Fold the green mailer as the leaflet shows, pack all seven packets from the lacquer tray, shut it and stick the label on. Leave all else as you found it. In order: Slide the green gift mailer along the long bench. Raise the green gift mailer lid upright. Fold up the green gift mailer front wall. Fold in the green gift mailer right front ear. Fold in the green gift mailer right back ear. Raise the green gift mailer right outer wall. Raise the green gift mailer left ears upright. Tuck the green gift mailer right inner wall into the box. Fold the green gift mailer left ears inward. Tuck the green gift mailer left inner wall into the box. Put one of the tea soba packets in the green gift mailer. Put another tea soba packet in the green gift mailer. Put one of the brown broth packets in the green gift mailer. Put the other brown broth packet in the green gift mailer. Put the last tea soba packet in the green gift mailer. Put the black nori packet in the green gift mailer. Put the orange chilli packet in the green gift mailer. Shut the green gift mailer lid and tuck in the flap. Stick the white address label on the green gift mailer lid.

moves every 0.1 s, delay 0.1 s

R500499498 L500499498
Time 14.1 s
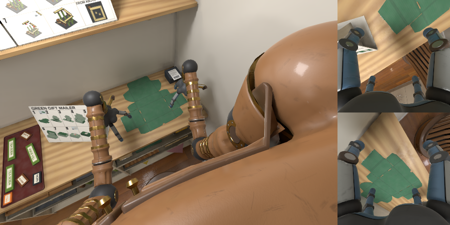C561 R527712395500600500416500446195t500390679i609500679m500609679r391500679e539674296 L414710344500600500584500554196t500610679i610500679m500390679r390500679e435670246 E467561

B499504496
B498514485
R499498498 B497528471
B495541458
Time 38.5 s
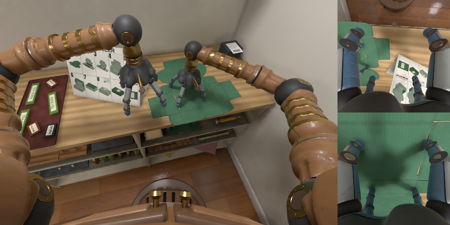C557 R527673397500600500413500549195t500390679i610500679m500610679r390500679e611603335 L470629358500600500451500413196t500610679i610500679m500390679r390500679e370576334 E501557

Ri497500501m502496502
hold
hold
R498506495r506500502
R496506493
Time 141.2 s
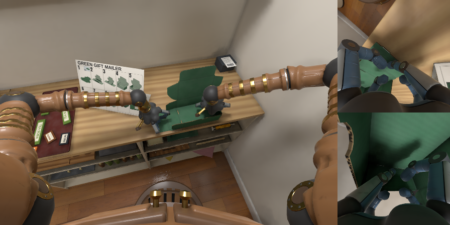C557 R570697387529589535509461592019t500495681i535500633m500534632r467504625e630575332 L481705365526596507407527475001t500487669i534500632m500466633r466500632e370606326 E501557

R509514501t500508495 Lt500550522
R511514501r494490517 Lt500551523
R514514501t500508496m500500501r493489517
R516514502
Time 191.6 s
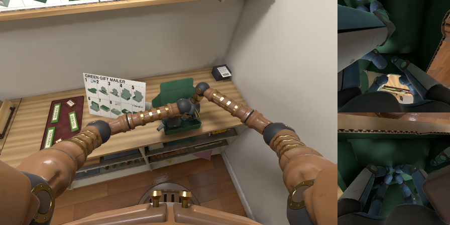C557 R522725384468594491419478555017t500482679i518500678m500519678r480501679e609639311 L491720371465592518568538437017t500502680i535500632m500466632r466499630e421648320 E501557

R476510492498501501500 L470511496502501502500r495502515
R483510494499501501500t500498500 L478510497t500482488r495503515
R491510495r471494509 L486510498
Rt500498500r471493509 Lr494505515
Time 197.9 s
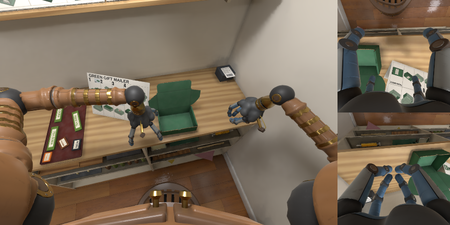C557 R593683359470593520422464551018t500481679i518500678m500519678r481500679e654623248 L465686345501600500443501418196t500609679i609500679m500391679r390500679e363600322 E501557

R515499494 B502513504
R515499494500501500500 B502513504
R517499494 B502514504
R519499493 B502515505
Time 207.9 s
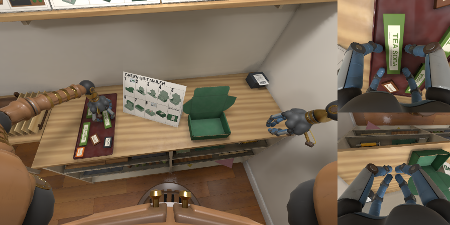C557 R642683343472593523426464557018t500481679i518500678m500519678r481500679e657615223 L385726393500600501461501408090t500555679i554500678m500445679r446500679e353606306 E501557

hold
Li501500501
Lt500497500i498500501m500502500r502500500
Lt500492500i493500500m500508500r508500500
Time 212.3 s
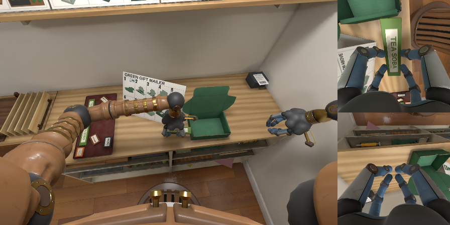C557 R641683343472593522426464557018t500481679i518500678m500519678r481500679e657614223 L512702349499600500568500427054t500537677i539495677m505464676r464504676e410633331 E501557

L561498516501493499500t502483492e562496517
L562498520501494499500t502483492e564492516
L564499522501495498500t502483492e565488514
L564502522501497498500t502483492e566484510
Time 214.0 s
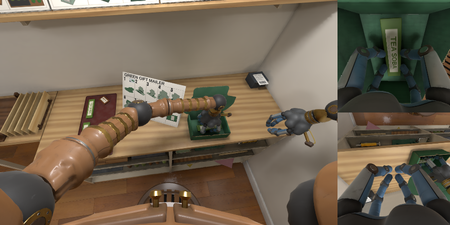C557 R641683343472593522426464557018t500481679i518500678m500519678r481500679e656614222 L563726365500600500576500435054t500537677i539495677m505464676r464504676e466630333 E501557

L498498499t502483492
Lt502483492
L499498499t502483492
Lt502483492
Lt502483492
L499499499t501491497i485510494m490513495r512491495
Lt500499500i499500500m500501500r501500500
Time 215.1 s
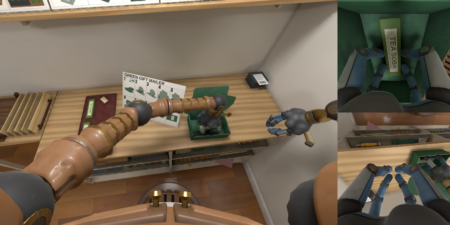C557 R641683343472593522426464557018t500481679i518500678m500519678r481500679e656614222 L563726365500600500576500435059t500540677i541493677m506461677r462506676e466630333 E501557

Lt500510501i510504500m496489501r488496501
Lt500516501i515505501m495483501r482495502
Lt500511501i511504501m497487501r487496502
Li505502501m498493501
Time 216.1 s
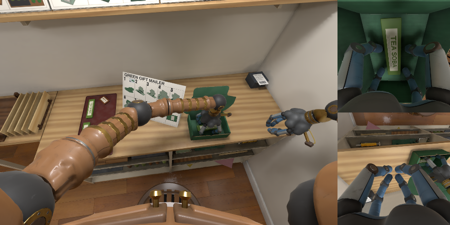C557 R641683343472593522426464557018t500481679i518500678m500519678r481500679e656614222 L563725365500600500576500435090t500555679i555500679m500445679r445500679e466630333 E501557

L498473497
L498456494e493487512
L491451491e486487514
L478459488e476494511
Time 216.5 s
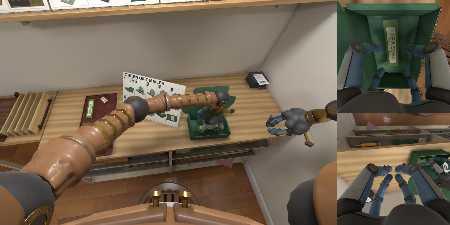C557 R641683343472593522426464557018t500481679i518500678m500519678r481500679e656614222 L562711364500600501576500435090t500555679i555500679m500445679r445500679e462628336 E501557

L460472485e461504505
L444483483e448510500
L435491482e441513494
L434497481e441514488
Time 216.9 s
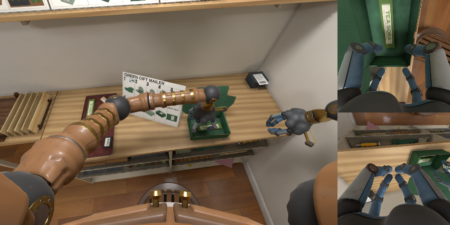C557 R641683343472593522426464557018t500481679i518500678m500519678r481500679e656614222 L540700357501600501576500435090t500555679i555500679m500445679r445500679e436631337 E501557

L436501481498499500500e441505490
L438503480497499500500e440496492
L438504483497499500500e441497487
L437504492497499499500e442500480
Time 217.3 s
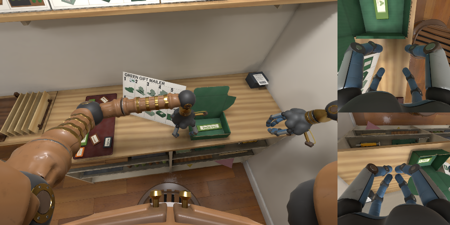C557 R641683343472593523426464557018t500481679i518500678m500519678r481500679e656614222 L517701350503600500577498436090t500555679i555500679m500445679r445500679e415632333 E501557

L435503500496499499500e443498477
L434501507497500499500e446493476
L435501512497500499500e449490476
L435503515497499499500e453489475
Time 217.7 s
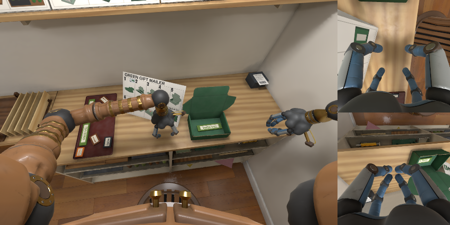C557 R641683343472593523426464557018t500481679i518500678m500519678r481500679e657614223 L486702352506600497577493437090t500555679i555500679m500445679r445500679e384630320 E501557

L434503517497499499500e459495469
L433501518498499498500e462495467
L433499520498499498500e465489472
L431500524498499499500e469484479
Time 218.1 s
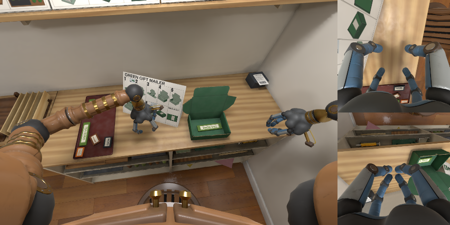C557 R642683343472593523426464557018t500481679i518500678m500519678r481500679e657614223 L462703359509599494577489438090t500555679i555500679m500445679r445500679e370628309 E501557

L431501527498499499500e474484483
L433502528498499498500e479485486
L435502527498499498500e484486490
L436502527499499499500e488487494
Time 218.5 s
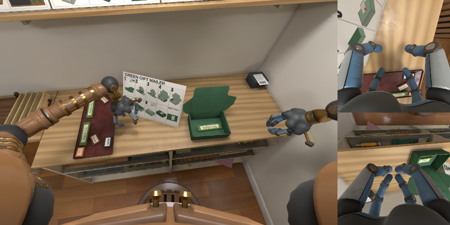C557 R642683343472593522426464557018t500481679i518500678m500519678r481500679e657614223 L433703371512599490578484439090t500555679i555500679m500445679r445500679e358621300 E501557

L438502526499499499500e491489497
L438502525499499499500e493489500
L438502524499499499500e495489504
L440501524499499499500e499490508
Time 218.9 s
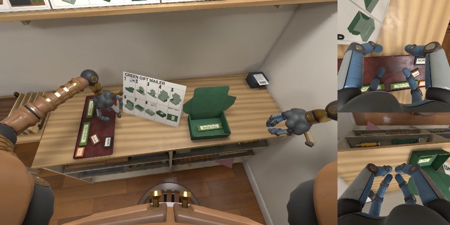C557 R642683343472593522426464557018t500481679i518500678m500519678r481500679e657614223 L402704385516598488578480441090t500555679i555500679m500445679r445500679e353615298 E501557

L443501523e501489511
L447501522500499500500
L451502520500499499500
L455504518
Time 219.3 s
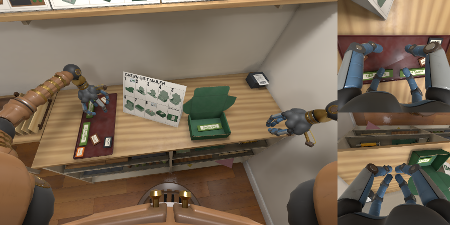C557 R642683343472593522426464557018t500481679i518500678m500519678r481500679e657614223 L381705394518598487578478442090t500555679i555500679m500445679r445500679e353612302 E501557

L460508515
L468512511e511496519
L478513507
L489507503
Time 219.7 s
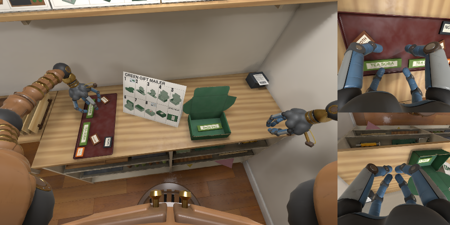C557 R642683343472593522426464557018t500481679i518500678m500519678r481500679e657614222 L364710400519597486578477442090t500555679i555500679m500445679r445500679e358610310 E501557

hold
hold
hold
hold
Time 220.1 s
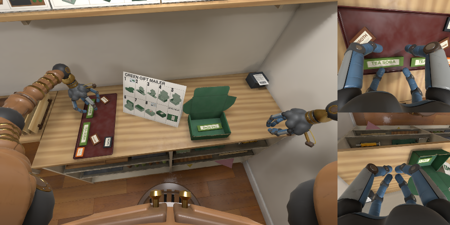C557 R642683343472593522426464557018t500481679i518500678m500519678r481500679e657614222 L364711400518598487578478442090t500555679i555500679m500445679r445500679e358610310 E501557

hold
L501500499
hold
hold
hold
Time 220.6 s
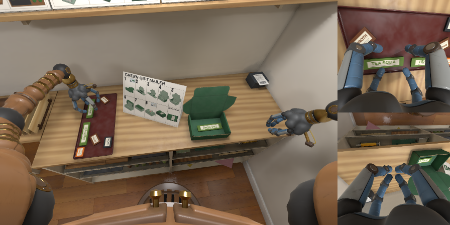C557 R642683343472593522426464557018t500481679i518500678m500519678r481500679e657614222 L364711400518598487578478442090t500555679i555500679m500445679r445500679e358611310 E501557

L501517497
L501532496
L501529496
L500514498500500500500
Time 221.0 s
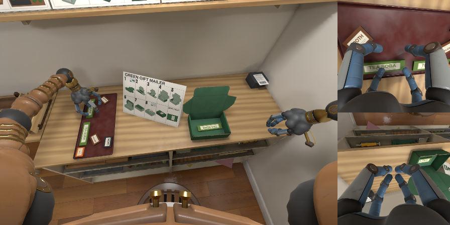C557 R642683343472593522426464557018t500481679i518500678m500519678r481500679e657614223 L364720400518597487578478442090t500555679i555500679m500445679r445500679e361614311 E501557

L502506497
L507505496
L514505493m500497502
L518505491m500497502e499503497
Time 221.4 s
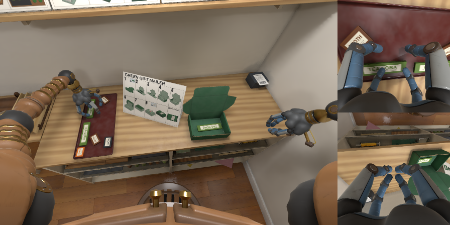C557 R642683343472593522426464557018t500481679i518500678m500519678r481500679e657614223 L366721399516598488579480442089t500555679i555500679m499447677r445500679e362616310 E501557

L516501492
L511497495m501497503
L503493499499500499500m501497502
L496489502501500502500
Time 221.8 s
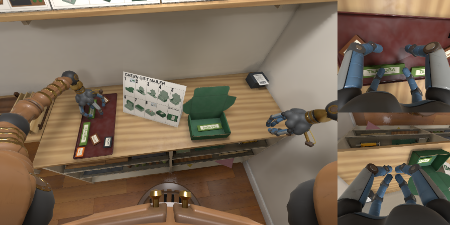C557 R642683343472593522426464557018t500481679i518500678m500519678r481500679e657614223 L371720398516598488579480442092t500555679i555500679m500443680r445500679e360615308 E501557

L486489507505500506500m501501499
L480491512507500509500m500502499
L478494514507500510500
L481497513507500509500
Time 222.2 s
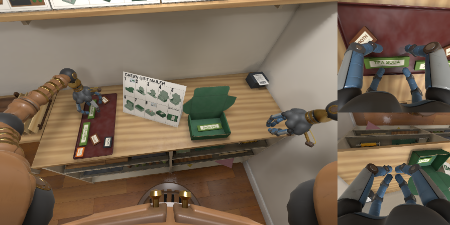C557 R642683343472593522426464557018t500481679i518500678m500519678r481500679e657614223 L363716403504600496580494441091t500555679i555500679m500444679r445500679e357613307 E501557

L489499507
L496499501502500502500
hold
hold
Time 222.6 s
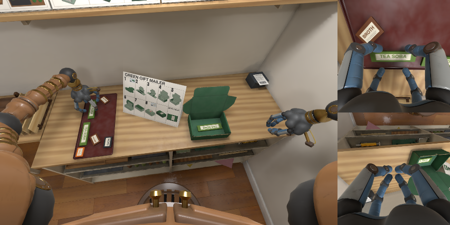C557 R642683343472593522426464557018t500481679i518500678m500519678r481500679e657614222 L360716405500600500580500441091t500555679i555500679m500445679r445500679e356612306 E501557

hold
hold
L495500495t500496500i496500500m500506500r505500500
L491500492e496498497
L493500493500499500500t500496500i496500500m500506500
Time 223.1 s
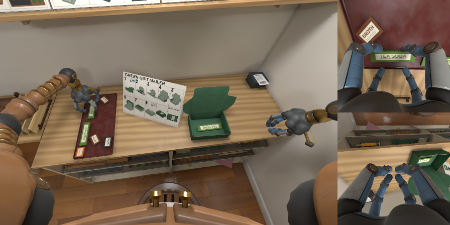C557 R642683343472593522426464557018t500481679i518500678m500519678r481500679e657614222 L359716405499600500580501441089t500554679i554500679m500446679r446500679e356612305 E501557

L497499496m500503499r503500500
Lt500491498i487500497m500513496r513500497
Lt500499500i498500500m500503500r502500500
L500502499t500493498i490500497m500510497r510500497
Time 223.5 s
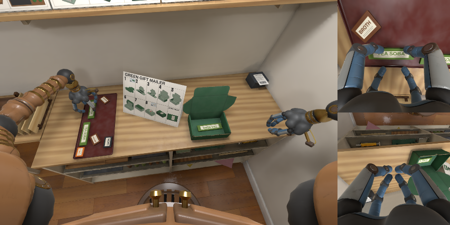C557 R642683343472593522426464557018t500481679i518500678m500519678r481500679e657614223 L357716403499600500581501441070t500546678i545500677m500457677r456500677e355612304 E501557

L500513499t500503502i505500502m500494502r494500502
L499525498t500503501
L500525498i506500502r493500502
L500517499
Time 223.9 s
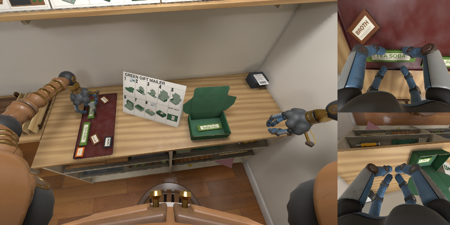C557 R642683343472593522426464557018t500481679i518500678m500519678r481500679e657614223 L357723403500600500581500441075t500548679i547500679m500453679r453500679e358616306 E501557

L499508499
hold
hold
Lm500499500
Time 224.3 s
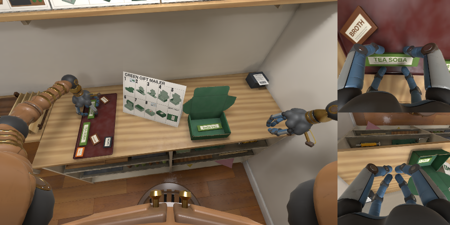C557 R642683343472593522426464557018t500481679i518500678m500519678r481500679e657614223 L357726403499600500581501441077t500549679i548500679m500452679r452500679e359617306 E501557

Lt500498500i498500500m500502500r502500500
Lt500492500i492500500m500508500r508500500
Lt500488500i489500500m500512500r512500500
Lt500488500i489500500m500512500r512500500
Lt500497498i495499498m500505498r505500498
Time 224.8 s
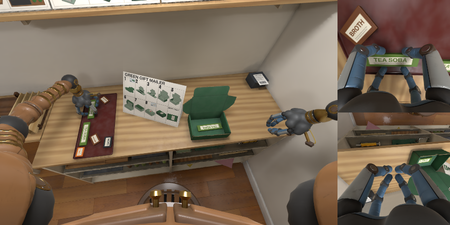C557 R642683343472593522426464557018t500481679i518500678m500519678r481500679e657614223 L357726403499600500581501441065t500542680i544501679m500458680r457500680e359617306 E501557

Lt500489494i484499493m500517492r517500492
Lt500481490i473499486m500529485r529501485
Lt500479490i470498486m502530485r531502485
L500500499i474495488m506525488r526507488
